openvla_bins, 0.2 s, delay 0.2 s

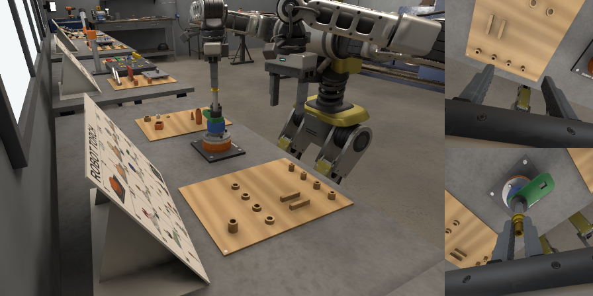R -24 -201 931, 3 90 44, 1 -44 90, 14. L 152 -103 717, 2 90 44, -60 -34 72, 70. Base. Camera 1236, -2 -90 -44

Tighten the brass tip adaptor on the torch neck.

128 128 128 130 210 169 1 128 128 128 128 128 128 161 128 128 128
